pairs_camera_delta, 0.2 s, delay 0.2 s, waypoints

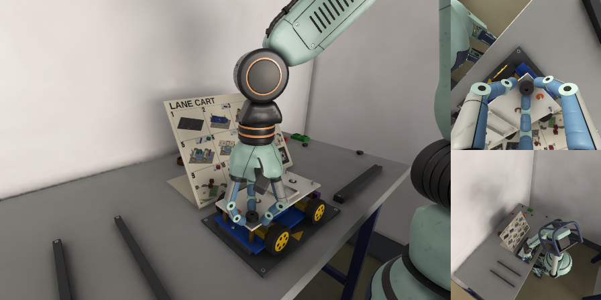R 52 122 423, 1 93 36, -85 -18 49, 32, tips 0 -24 146, 21 12 146, -21 12 146. Base. Camera 360, 0 -93 -37

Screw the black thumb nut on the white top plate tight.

position x=+0 y=+0 z=+1 rotation rx=-0.2 ry=-51.3 rz=-20.0 grip=+1 thumb thumb_x=+0 thumb_y=+0 thumb_z=+0 index index_x=+0 index_y=+1 index_z=+0 middle middle_x=-1 middle_y=+0 middle_z=+0 | base forward=+0 left=+0 turn_left=+0.0
